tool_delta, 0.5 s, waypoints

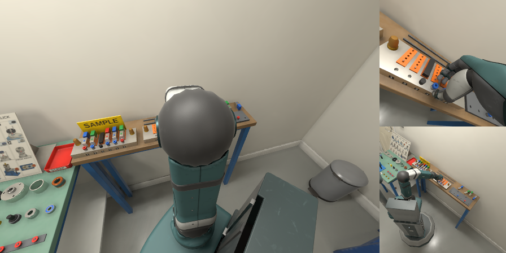R -78 529 545, -5 100 1, -10 -2 99, 26, tips 15 26 125, 24 67 126, 7 67 125. Base. Head -53 44. Camera 600, 0 69 72, 100 0 0

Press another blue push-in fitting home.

R493485511502495494501t500499500i501501500m500501500 B500500500 E504499
